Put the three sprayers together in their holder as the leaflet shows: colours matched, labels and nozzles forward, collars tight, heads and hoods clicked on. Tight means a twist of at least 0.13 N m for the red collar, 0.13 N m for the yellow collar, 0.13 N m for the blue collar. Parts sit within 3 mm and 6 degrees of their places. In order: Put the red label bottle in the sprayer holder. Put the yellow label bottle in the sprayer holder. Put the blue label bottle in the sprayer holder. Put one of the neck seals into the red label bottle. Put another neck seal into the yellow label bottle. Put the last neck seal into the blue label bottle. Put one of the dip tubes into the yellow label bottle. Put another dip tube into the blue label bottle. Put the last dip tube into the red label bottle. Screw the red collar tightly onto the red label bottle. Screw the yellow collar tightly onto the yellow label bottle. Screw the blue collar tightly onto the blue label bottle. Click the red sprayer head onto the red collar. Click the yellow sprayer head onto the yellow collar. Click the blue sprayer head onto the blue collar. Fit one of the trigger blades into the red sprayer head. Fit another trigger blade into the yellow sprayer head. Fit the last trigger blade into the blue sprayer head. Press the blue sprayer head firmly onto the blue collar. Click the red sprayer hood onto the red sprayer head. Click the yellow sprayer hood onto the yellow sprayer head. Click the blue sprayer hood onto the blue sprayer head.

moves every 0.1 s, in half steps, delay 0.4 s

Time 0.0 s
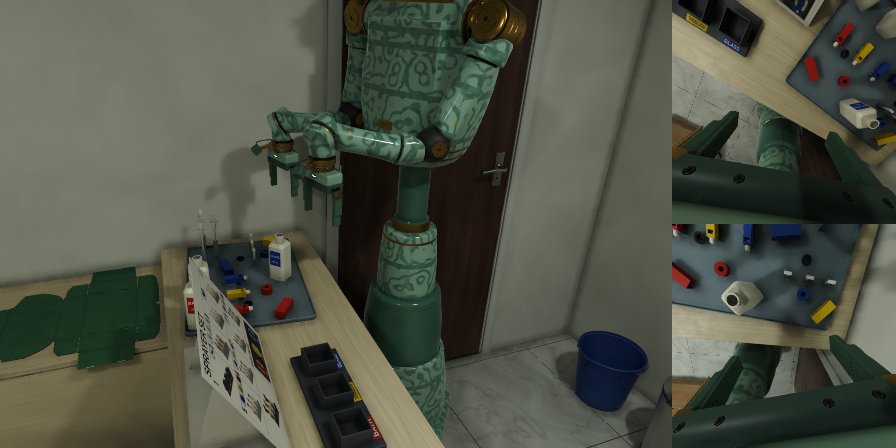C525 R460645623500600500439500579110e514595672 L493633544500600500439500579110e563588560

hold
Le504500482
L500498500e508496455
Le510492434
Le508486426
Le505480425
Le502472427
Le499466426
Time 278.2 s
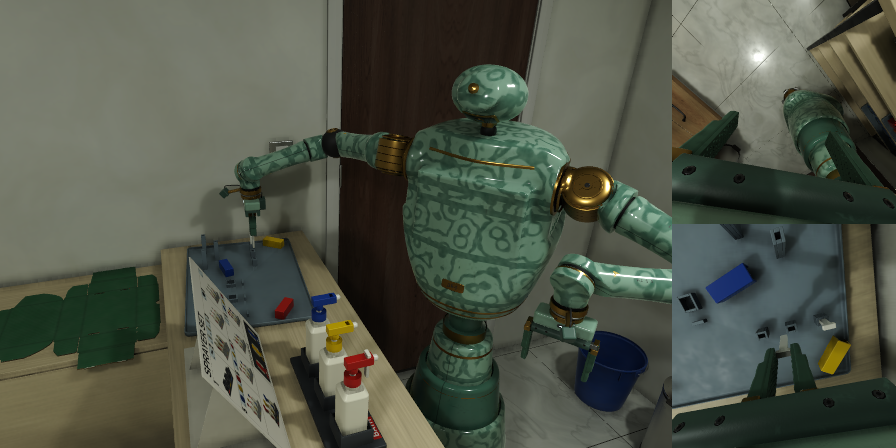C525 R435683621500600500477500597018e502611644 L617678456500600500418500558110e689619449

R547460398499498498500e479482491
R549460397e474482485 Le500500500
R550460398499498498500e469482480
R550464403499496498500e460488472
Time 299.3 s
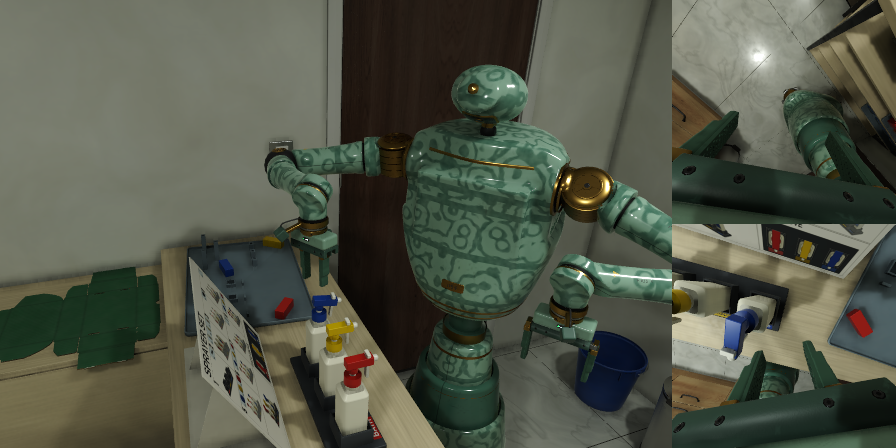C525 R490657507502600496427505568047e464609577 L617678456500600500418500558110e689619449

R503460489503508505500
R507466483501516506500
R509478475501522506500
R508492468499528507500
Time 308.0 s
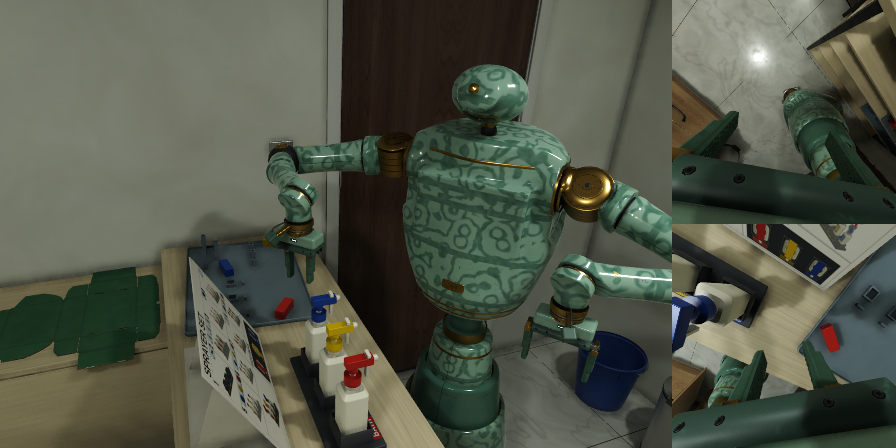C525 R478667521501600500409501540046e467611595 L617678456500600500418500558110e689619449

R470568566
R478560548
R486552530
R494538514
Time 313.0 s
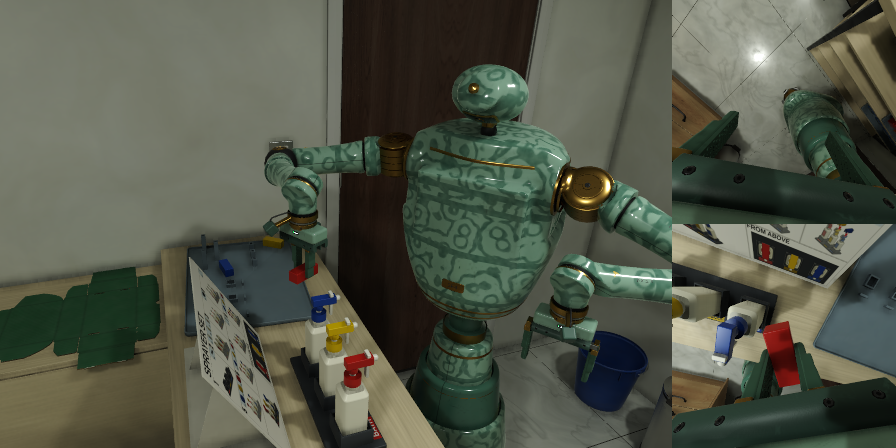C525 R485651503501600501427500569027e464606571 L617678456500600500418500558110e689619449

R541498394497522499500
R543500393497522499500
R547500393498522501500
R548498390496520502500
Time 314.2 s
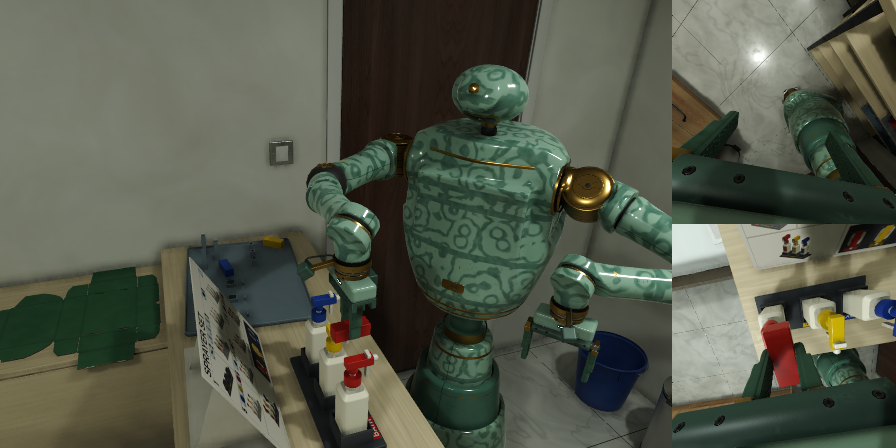C525 R511647441500600501464499593027e500598511 L617678456500600500418500558110e689619449

hold
hold
hold
R498508501500502500500
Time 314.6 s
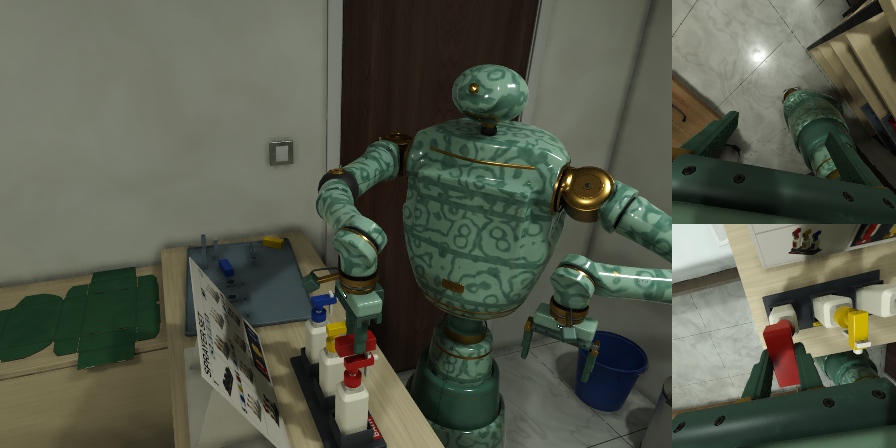C525 R511651438500600500466500594027e503601510 L617678456500600500418500558110e689619449

R496518502
R499522503
R499522503
R501520502
R500516500
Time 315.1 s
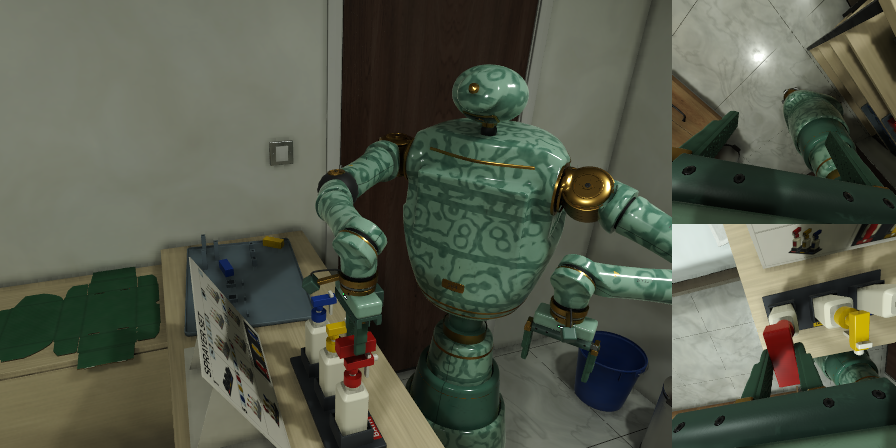C525 R511652438500600500466500594027e503602510 L617678456500600500418500558110e689619449

R500508500
hold
R501500502
hold
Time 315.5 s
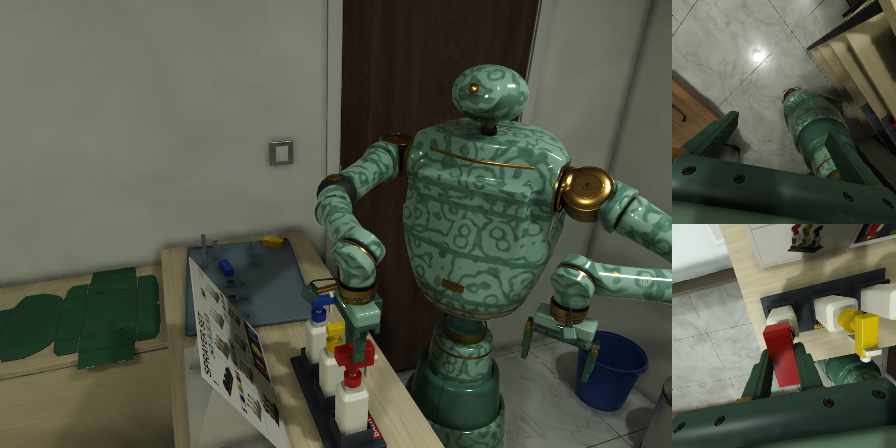C525 R511657439500600500466500594027e503604510 L617678456500600500418500558110e689619449

hold
R501506502
R501514502
R501516502
R500512500
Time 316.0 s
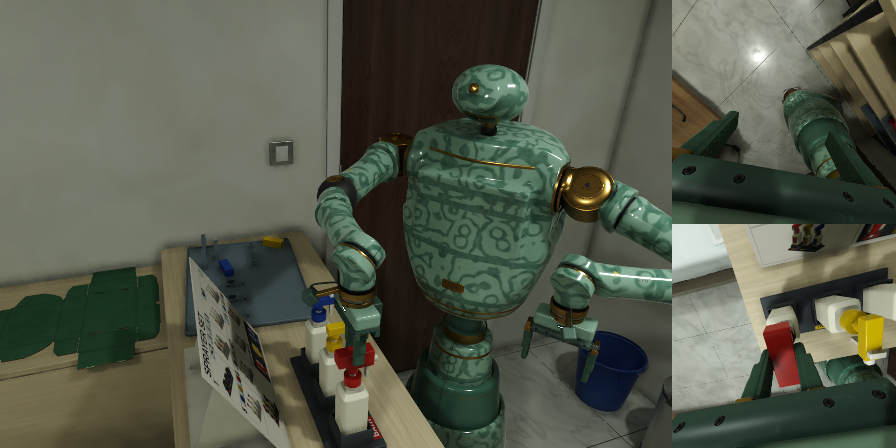C525 R511658439500600500466500594027e502604510 L617678456500600500418500558110e689619449

R501512502
R501510502
R499504503
R498496501
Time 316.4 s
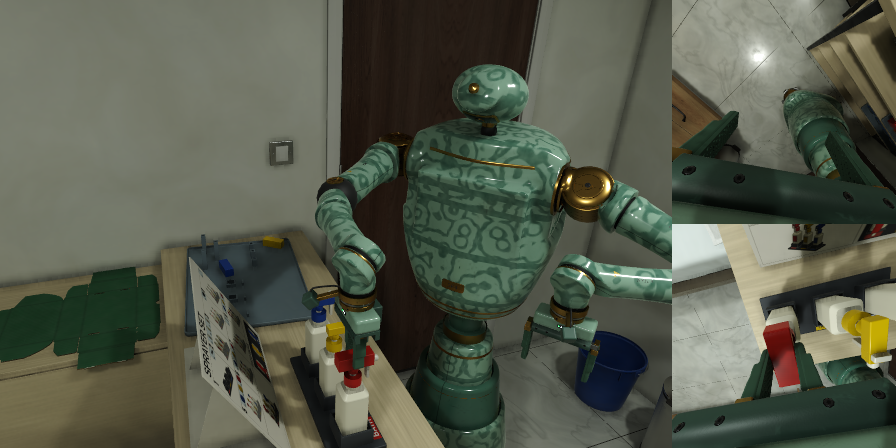C525 R511660439500600500466500594027e503605510 L617678456500600500418500558110e689619449

R500490500
R501484502
hold
hold
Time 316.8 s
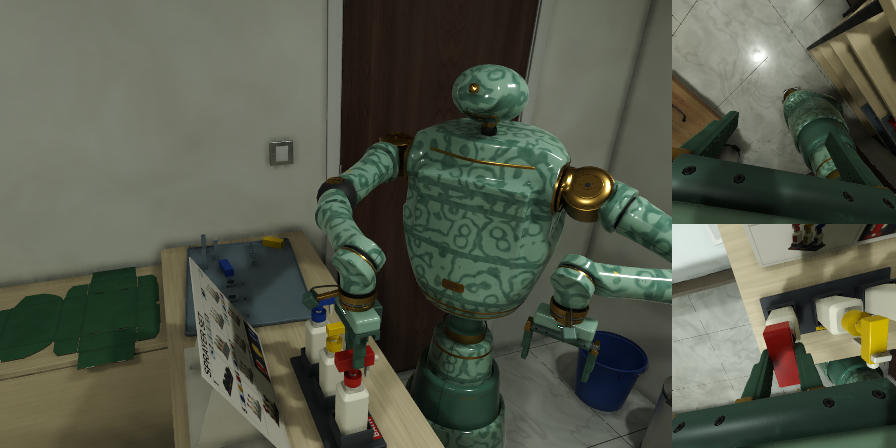C525 R511660439500600500466500594027e502605510 L617678456500600500418500558110e689619449

R500498500
hold
hold
hold
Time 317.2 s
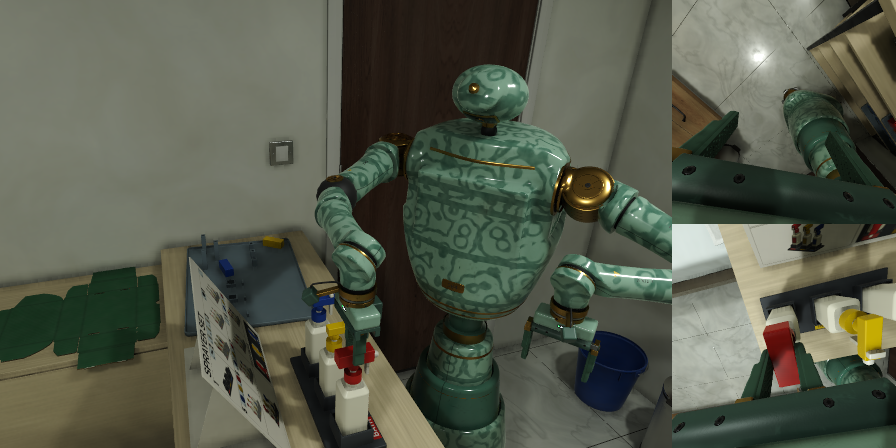C525 R511658439500600500466500594027e502604510 L617678456500600500418500558110e689619449

R501504502
R500508500
R500510500
R501508502500500500518
hold
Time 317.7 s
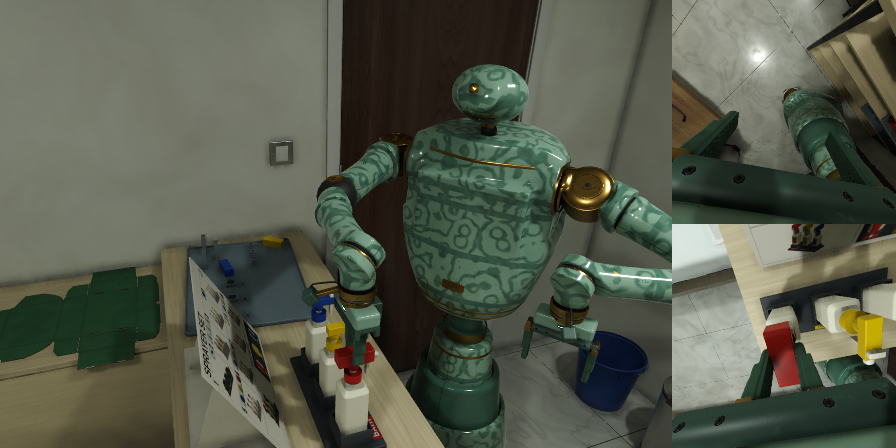C525 R511658439500600500466500594027e502605510 L617678456500600500418500558110e689619449

hold
hold
hold
hold
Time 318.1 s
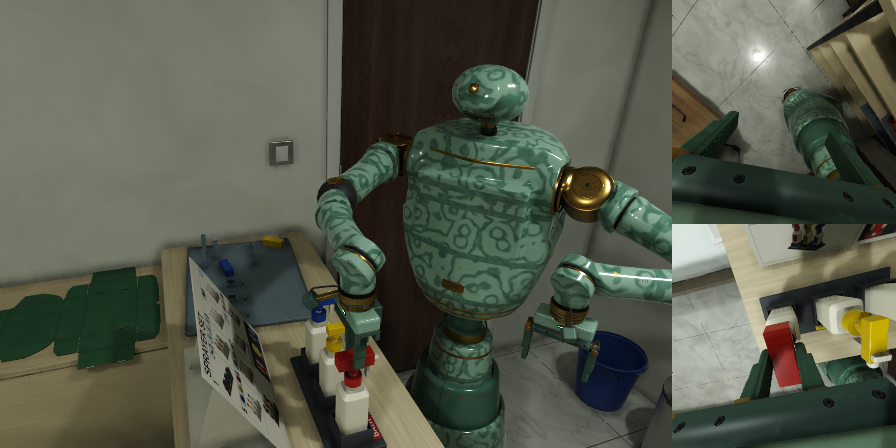C525 R511660439500600500466500594045e502606510 L617678456500600500418500558110e689619449

R501480502
R500460504
R498444517
R491442534500500500495
R479460563
R471484590
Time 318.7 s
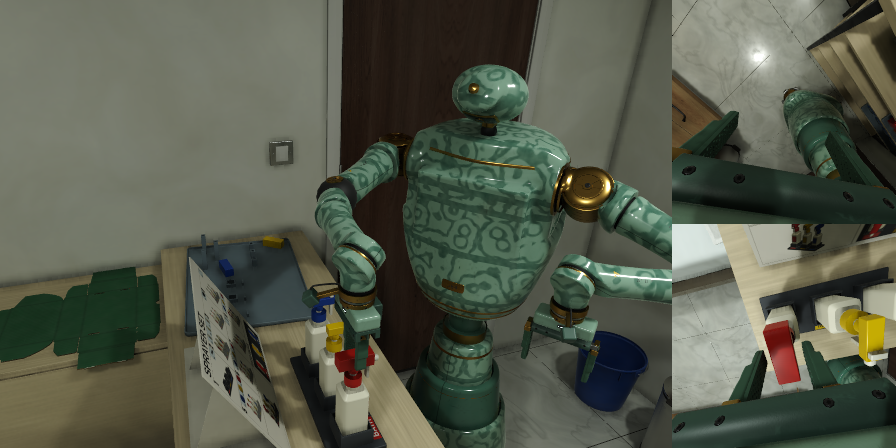C525 R511656439500600500466500594045e502603511 L617678456500600500418500558110e689619449

R467500608e411508588
R466502618
R468506619
R469508616
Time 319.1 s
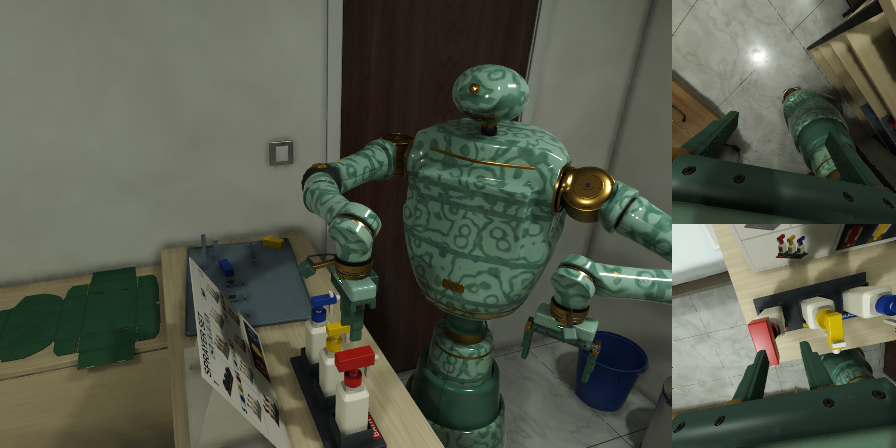C525 R508648451500600499466501594040e489599520 L617678456500600500418500558110e689619449

R470506614
R472504613
R469504612
R468506610e474508609
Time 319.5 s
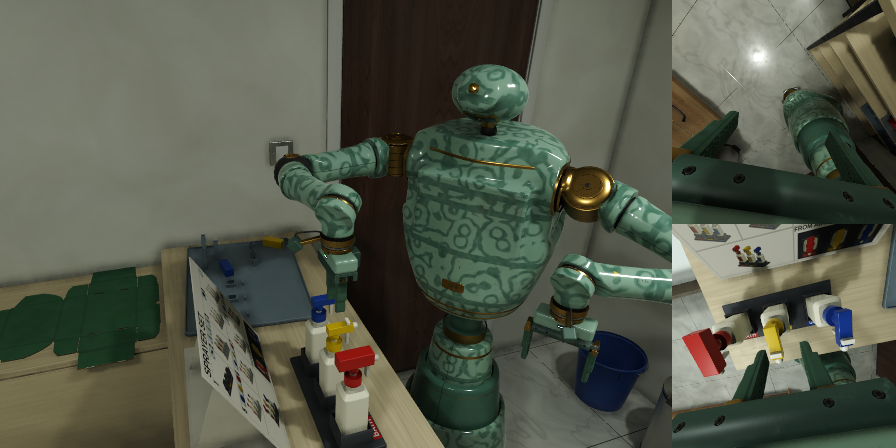C525 R501649475500600499466501594040e473600542 L617678456500600500418500558110e689619449

R465510609e482512614
R465514609
R466520611
R468526610
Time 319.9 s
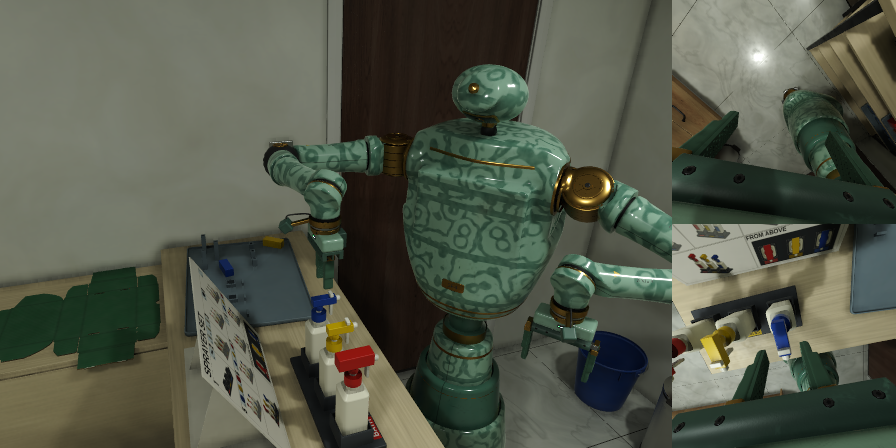C525 R494650498500600499467501594040e465601564 L617678456500600500418500558110e689619449

R467532608502494499500
R464534607502486499500
R466532606502472499500
R467532608502458499500
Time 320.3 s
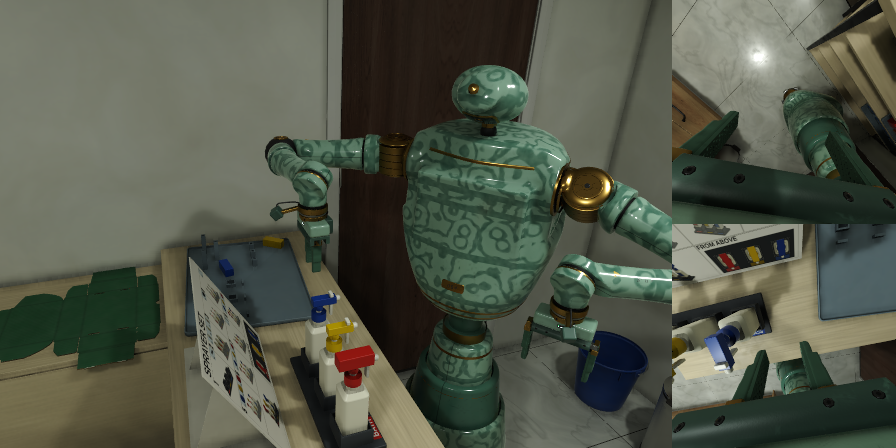C525 R487654520500600499466501594040e465603590 L617678456500600500418500558110e689619449

R468530610501446502500
R471530611501438502500
R470530609501432502500
R471530606500432500500
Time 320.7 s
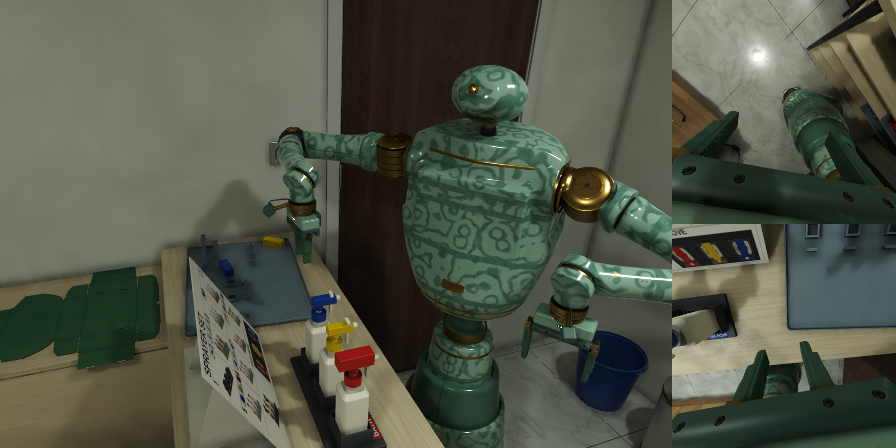C525 R479661543501600500449501586040e474601615 L617678456500600500418500558110e689619449

R466532606502432499500
R463532606502434499500e569498556
R465532605501434502500
R469532607501434502500
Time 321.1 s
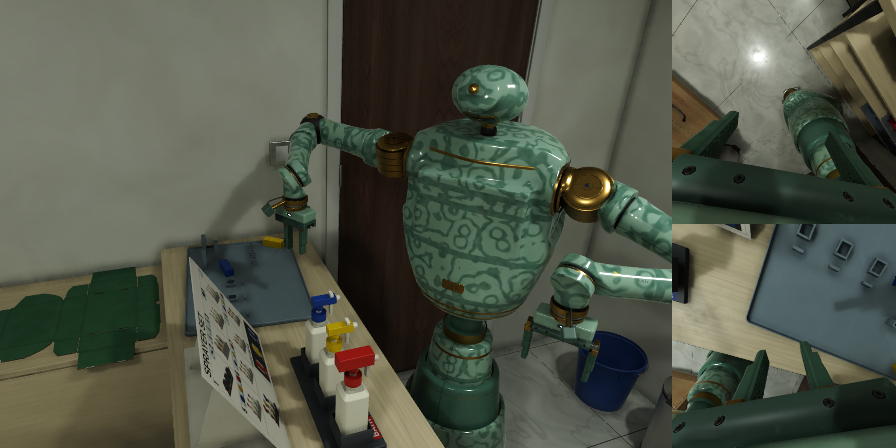C525 R473667565500600499416500554040e489595634 L617678456500600500418500558110e689619449

R470534609501432502500
R468534606500432500500e552518529
R467532608500432500500e550528526
R470530609501434502500e544530519
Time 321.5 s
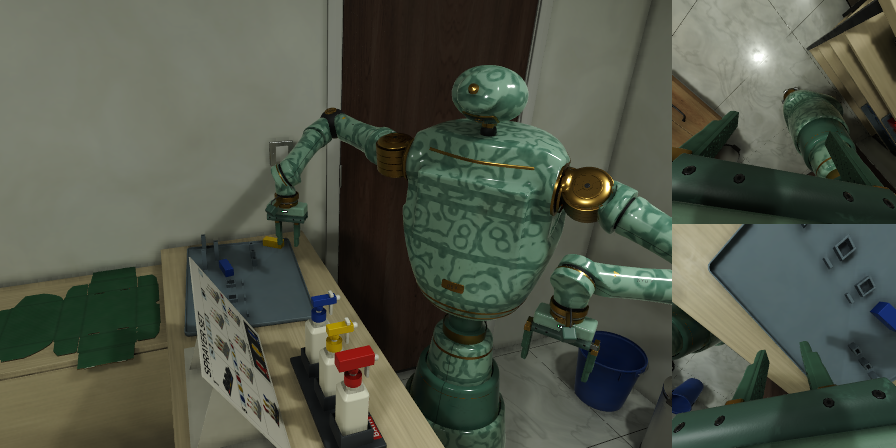C525 R465674588500600500400500509040e503595645 L617678456500600500418500558110e689619449

R472532608501434502500e537532514
R469532607501434502500e528532510
R468530606501432502500e515538503
R467530604501432502500
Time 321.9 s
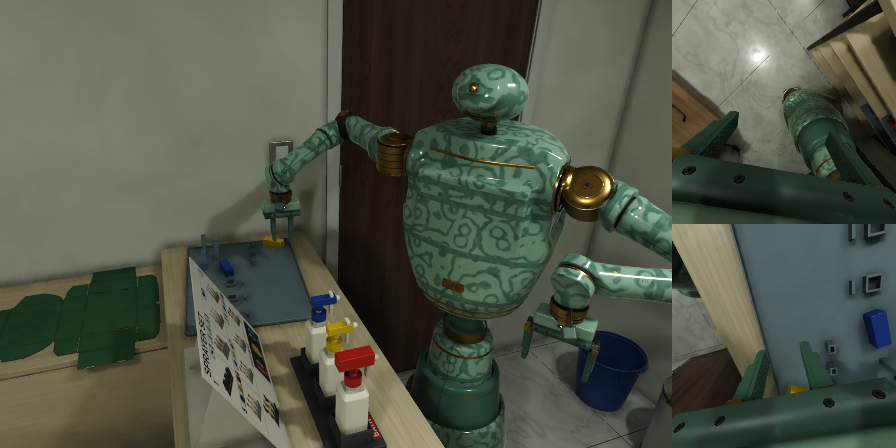C525 R459682611501600499408500461040e513600650 L617678456500600500418500558110e689619449

R469528596501438502500
R469526587501444502500
R476530565503458501500
R483534541501472502500
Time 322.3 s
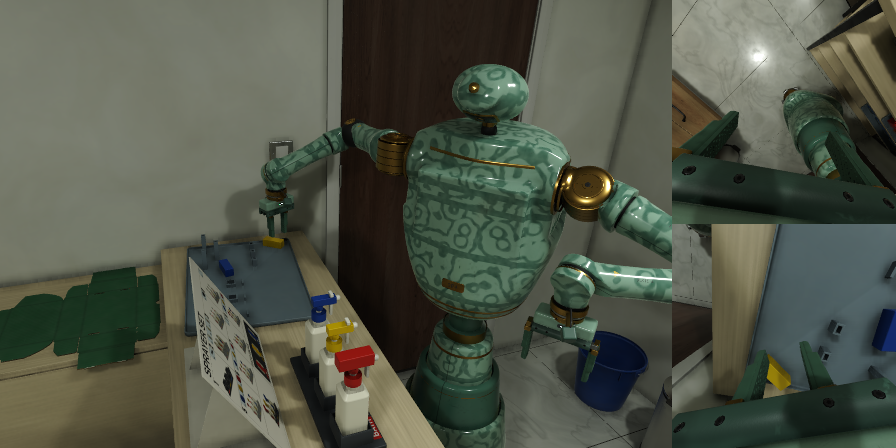C525 R451689636501600499441500419040e517608651 L617678456500600500418500558110e689619449

R490530519501486502500
R494524506e496522493
R497512499
hold
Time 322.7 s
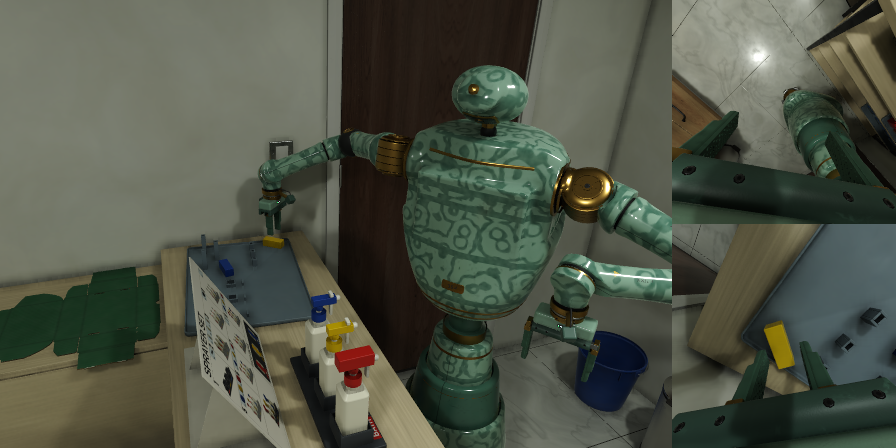C525 R448695647501600499464500407040e515614650 L617678456500600500418500558110e689619449

hold
hold
hold
R499512503
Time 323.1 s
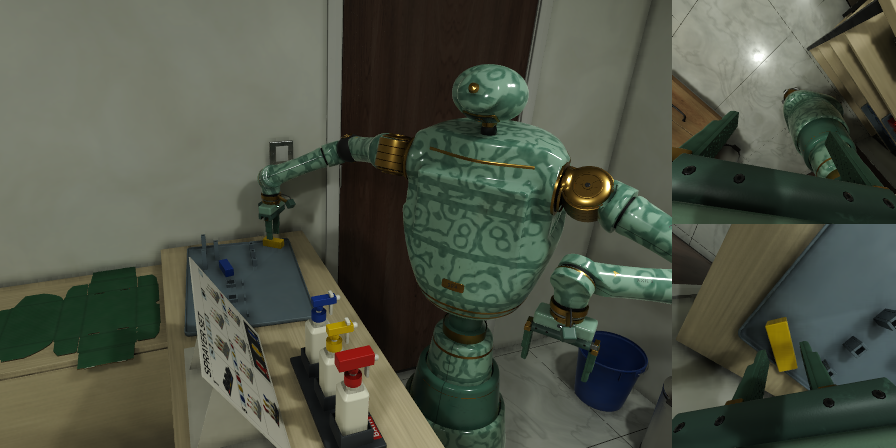C525 R447699648500600500466500406040e514617649 L617678456500600500418500558110e689619449

R500524504500498500500
R500532504
R499532503
R498526501
R500516500
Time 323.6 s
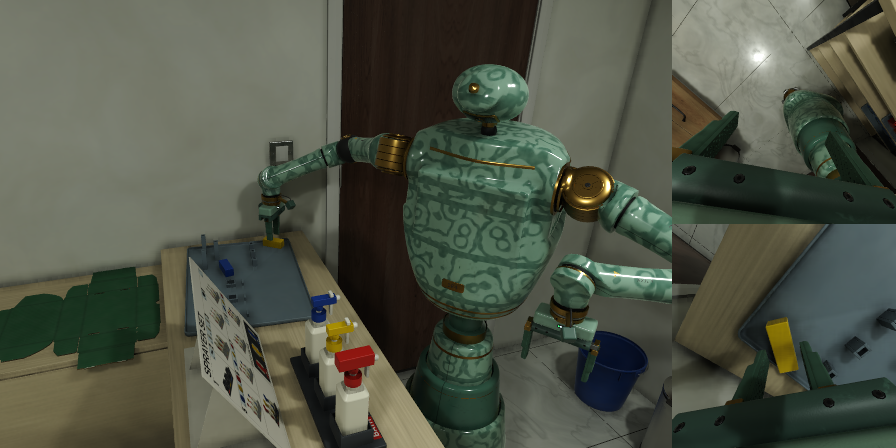C525 R447701649500600500466500406040e514619648 L617678456500600500418500558110e689619449

hold
hold
hold
R500500500500500500460
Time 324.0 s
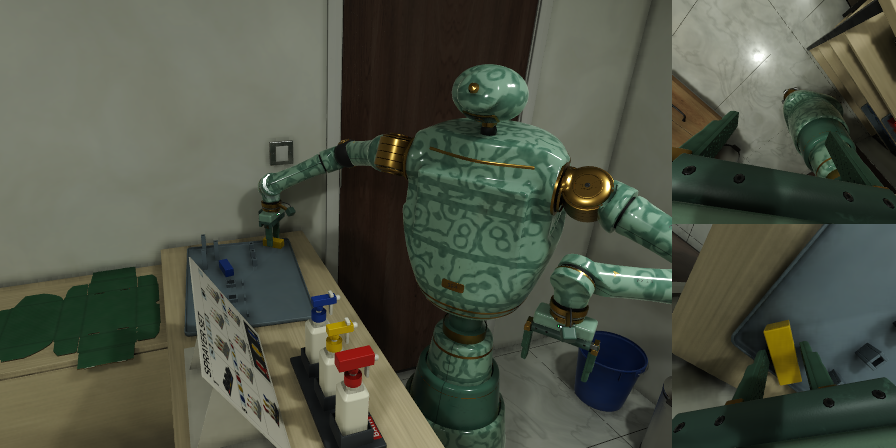C525 R447707649500600500467500406040e512622647 L617678456500600500418500558110e689619449

hold
hold
hold
R501492502
R501482502
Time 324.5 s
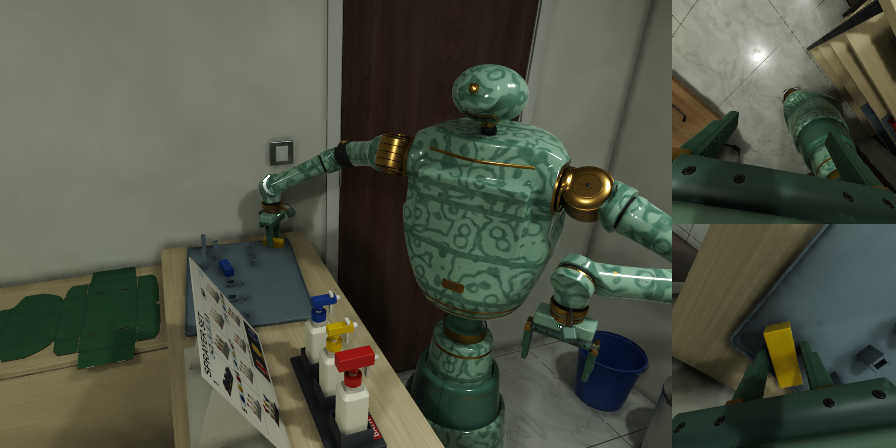C525 R447707649500600500467500406027e512622647 L617678456500600500418500558110e689619449

R501470502
R502464504
R501466502
R500476500
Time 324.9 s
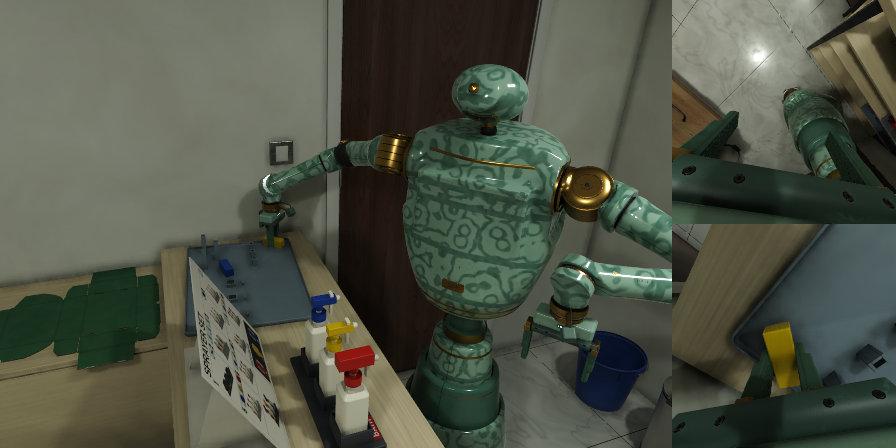C525 R447706649500600500467500406027e513621647 L617678456500600500418500558110e689619449

R500488500
hold
R500498500
hold
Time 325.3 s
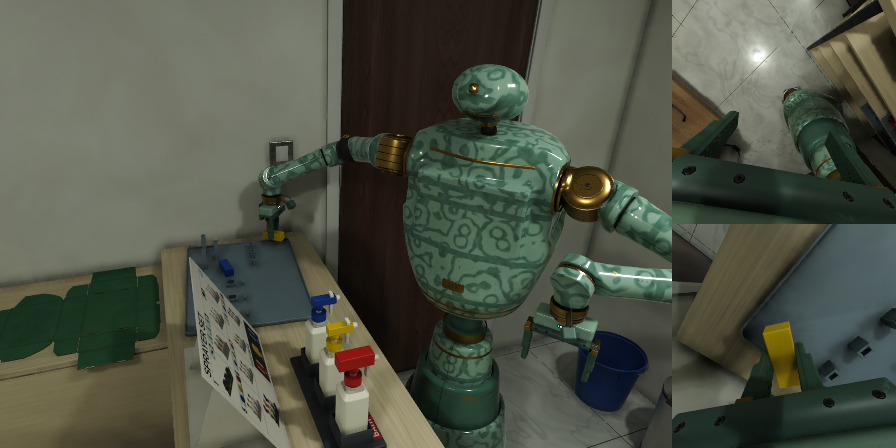C525 R447699649500600500467500406027e514617649 L617678456500600500418500558110e689619449

hold
R506494481500512500500
R513486461500526500500e511484508
R521474437500544500500e515474510
R525466416500560500500e510464510
R530464403500568500500e503456505
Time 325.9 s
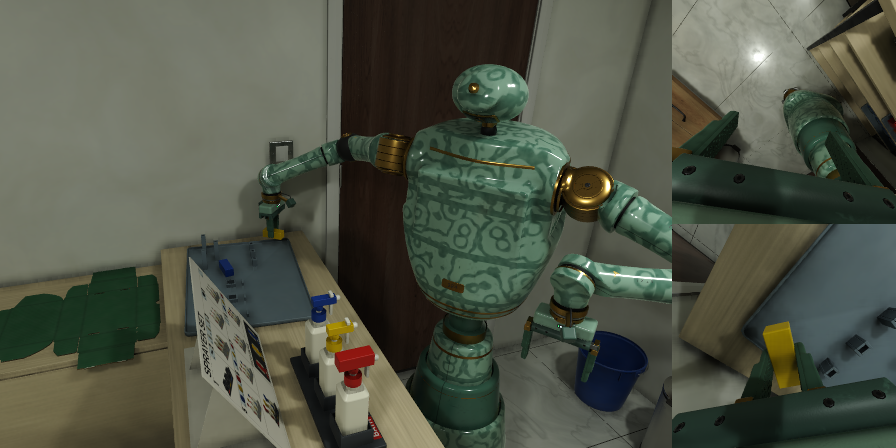C525 R447698649500600500466500406027e514616649 L617678456500600500418500558110e689619449

R531466397499572498500e495456503
R531464393497574499500e486458499
R533464392497574499500e476462493
R532462390499574498500e466468487
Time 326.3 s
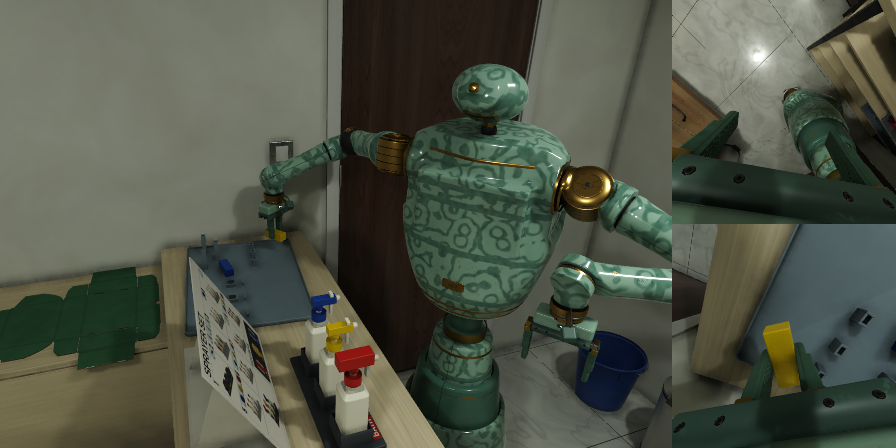C525 R452693634499600501435500424027e517609651 L617678456500600500418500558110e689619449

R532462390499574498500e458472481
R533462392499574498500e455476479
R534464394497574499500e454480477
R532462394497574499500e445484468
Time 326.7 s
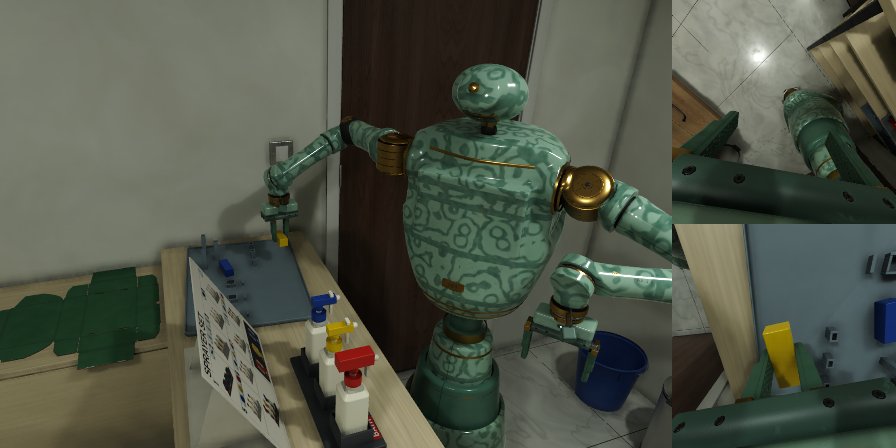C525 R458685612499600501405499468027e512600650 L617678456500600500418500558110e689619449

R529462396499574498500e439494462
R528460395499574498500
R527464397499574498500
R529464396500574500500
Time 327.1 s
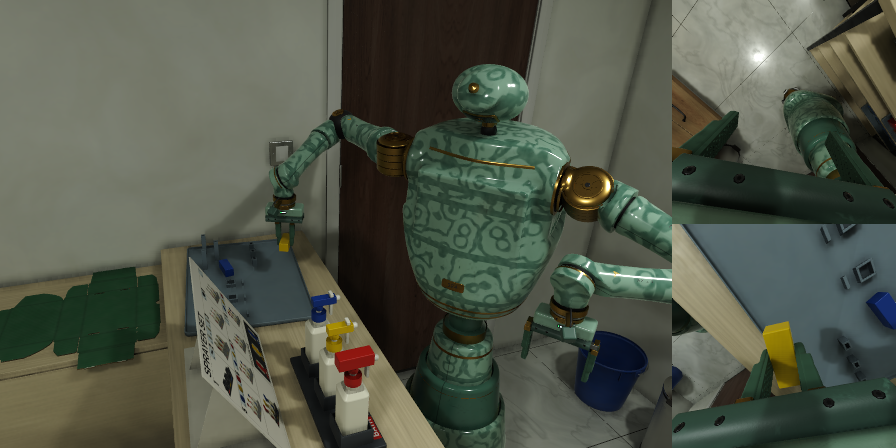C525 R465677590499600500402499522027e502596645 L617678456500600500418500558110e689619449

R528466395500572500500
R531464393498562501500
R532462394497550499500
R535460395497534499500
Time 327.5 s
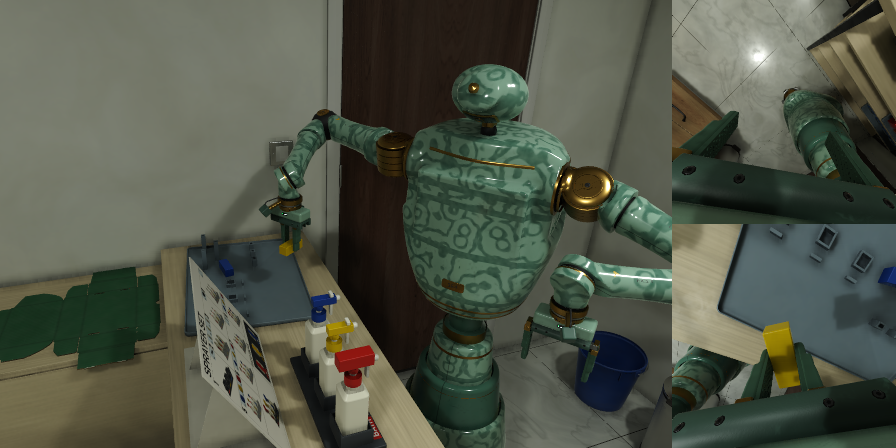C525 R471669568500600501427500569027e488596633 L617678456500600500418500558110e689619449

R533460396500520500500
R534460394e449510380
R533460392e460500378
R533460392
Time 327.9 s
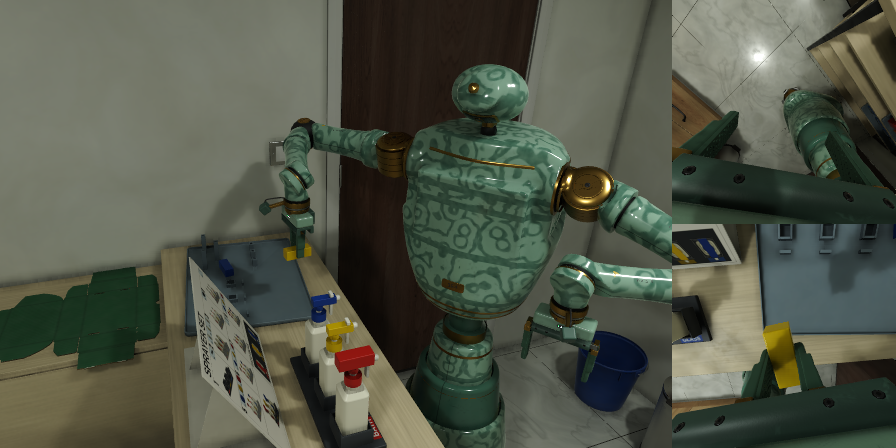C525 R478662546500600500461500592027e474601615 L617678456500600500418500558110e689619449

R535468395
R533474396
R532480394497500499500
R530486391
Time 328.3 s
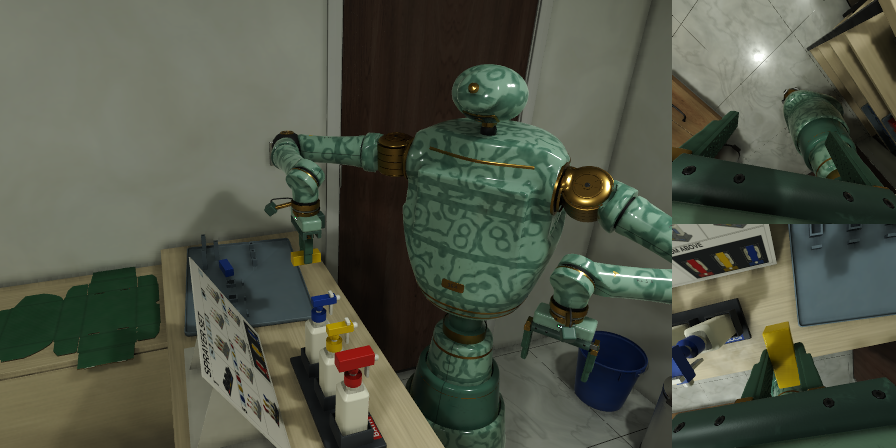C525 R485653523500600501466499594027e465602589 L617678456500600500418500558110e689619449

R528492392
R528494392
R530496395
R529498401
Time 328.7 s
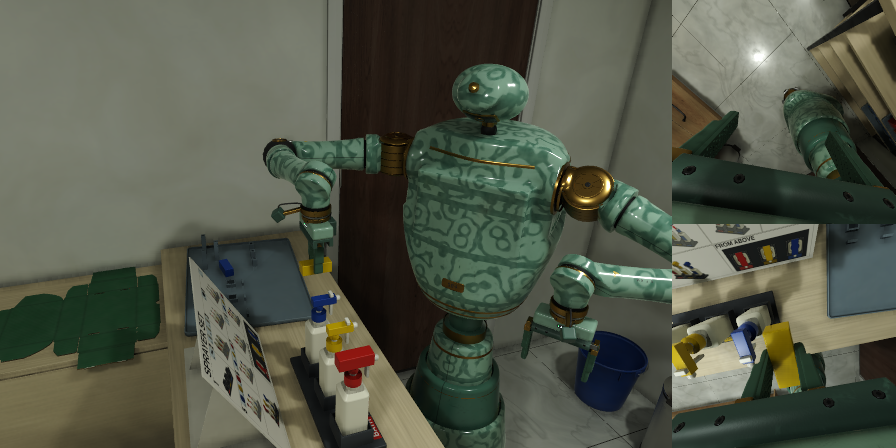C525 R493648498500600501466499594027e465600564 L617678456500600500418500558110e689619449

R526502409e541508419
R521510432e534516441
R512520455
R504522478
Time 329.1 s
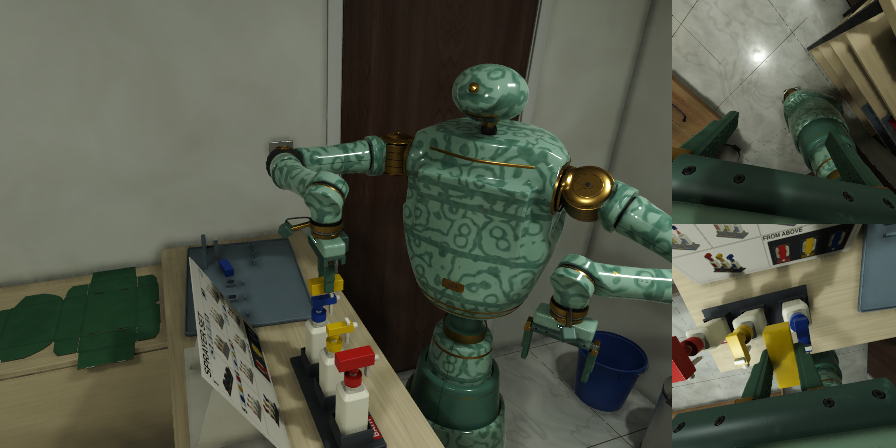C525 R499647478500600501466499594027e473599542 L617678456500600500418500558110e689619449

R500522496
R498516501
hold
hold
